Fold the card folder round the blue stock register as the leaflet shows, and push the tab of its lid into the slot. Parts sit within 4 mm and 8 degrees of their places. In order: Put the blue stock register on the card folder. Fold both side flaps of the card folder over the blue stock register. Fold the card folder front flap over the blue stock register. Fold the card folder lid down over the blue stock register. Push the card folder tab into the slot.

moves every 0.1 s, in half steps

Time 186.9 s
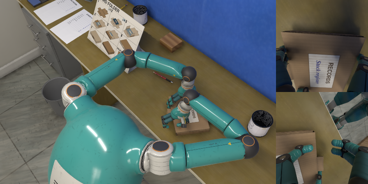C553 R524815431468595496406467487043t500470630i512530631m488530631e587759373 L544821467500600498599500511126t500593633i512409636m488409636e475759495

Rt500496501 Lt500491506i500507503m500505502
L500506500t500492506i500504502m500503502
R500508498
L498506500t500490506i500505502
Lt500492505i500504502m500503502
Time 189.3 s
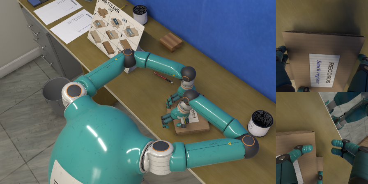C553 R523815431468594496406467487044t500469630i512530631m488530631e587759373 L544820467500600498599500511126t500597630i512407634m488406633e474759495

Lt500502498
hold
L500502500
L500502500498500502500i500501500m500501500
L498494500498500500500t500499501i500499500
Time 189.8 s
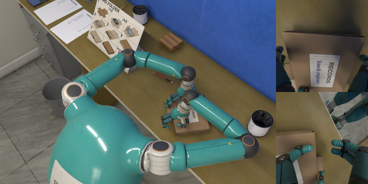C553 R523815431468594496406467487044t500469630i512530631m488530631e587759373 L544820467500600498599500511126t500599628i512402632m488402631e474759495

L498484498499500496500i500501500
L498478498499500494500t500498502m500499500
L498478498499500494500t500496504i500504502m500502501
L497478497497500495500t500498502i500500501m500503502
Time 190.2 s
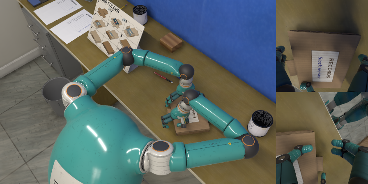C553 R523815431468594496406467487044t500469630i512530631m488530631e587759373 L543816467504600497599497511126t500597630i512405633m488403632e472757497

L495480495494500493500t500494505i500503503m500508505
L494480493494500491500t500495504i500505503m500505503
L491482490493502489500t500495504i500509505
L491484488491502490500t500495503i500507504m500505503
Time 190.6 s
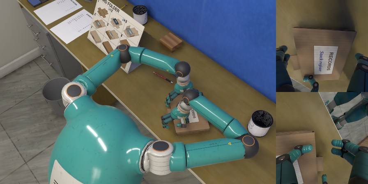C553 R523815431468594496406467487044t500469630i512530631m488530631e587759373 L542812465510599493599490511126t500592634i512410636m488410636e468756501

L489484486491500490500t500495504i500505504m500505504
Rt500498501 L488486482491500490500i500505503
L487488480493502489500t500493505i500505503m500505503
L490490482493502489500t500495503i500506504m500506504
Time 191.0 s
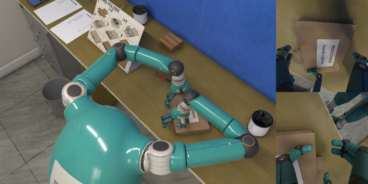C553 R523815431468595496406467487044t500469630i512530631m488530631e587759373 L540809461517598488598484511126t500587638i512415640m488414640e463757505

L488490482491500490500t500491506i500509506m500511506
L488492482491500488500t500499501i500501501m500502501
L488494482491502486500t500491504i500507503m500507503
L487496480489502486500t500495503i500507503m500506503
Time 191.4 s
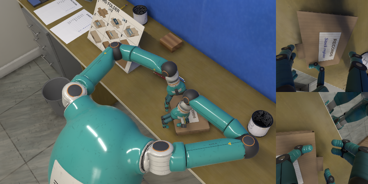C553 R523815431468595496406467487044t500469630i512530631m488530631e587759373 L537806457528594481596474511126t500580643i512421644m488422644e458759508

L487496480489502486500t500490503i500511503m500509503
L488496482491500488500t500492501i500510501m500509501
L491498486493500489500t500492500i500505500m500506500
Rt500498502 L496500491494500493500i500504500m500505500
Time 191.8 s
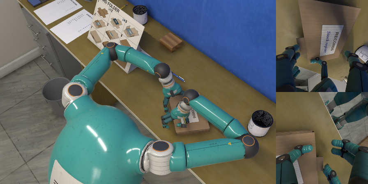C553 R523815431468595496406467487044t500469630i512530631m488530631e587759373 L534805453537590475593466513119t500569646i512433647m488433646e453762511

L497500497497500497500i500503500m500504500
Rt500499501 L500500498t500498500
Lt500500501m500502501
Lt500494502i500505501m500506501
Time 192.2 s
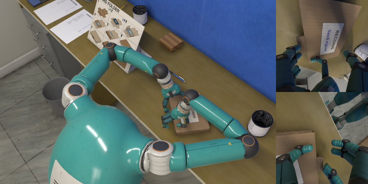C553 R523815431468595496406467487044t500469630i512530631m488530631e587759373 L534805452538589474592464513113t500566646i512436647m488436646e452762511

Rt500498501 Lt500499500i500501500m500502500
Lt500495501i500504501m500504501
L502504500t500502499i500498500m500497500
L502506502i500498499
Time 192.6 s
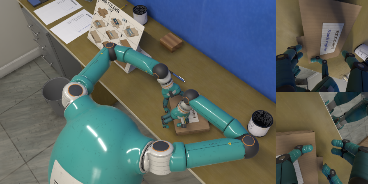C553 R523815431468595496406467487044t500469630i512530631m488530631e587759373 L534805452538589474592464513106t500563647i512439647m488440647e452762511

L504506501t500502499i500497499m500497499
L504506501
L502506500
L500506500
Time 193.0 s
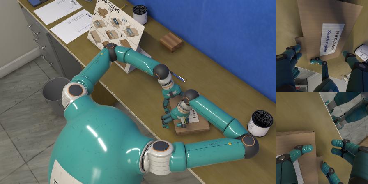C553 R523815431468595496406467487044t500469630i512530631m488530631e587759373 L535807452538589474592464513111t500565646i512436646m488437647e452763511

hold
L500506500
L500508498
Rt500497501 L500508498
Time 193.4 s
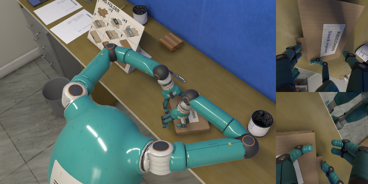C553 R523815431468595496406467487044t500469630i512530631m488530631e587759373 L534808452538589474593464513111t500565646i512437647m488436646e452764511

L498508500
hold
L500506502
R500504498 L500508500
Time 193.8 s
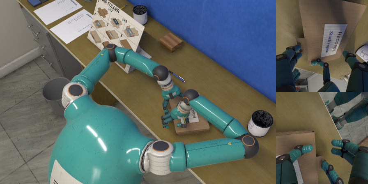C553 R523815431468595496406467487044t500469630i512530631m488530631e587759373 L534809452538589474593464513111t500565646i512436646m488436646e452764511

L500508500
R502502500 L500506500
R502500500 L500506500
R502498500 L502508500
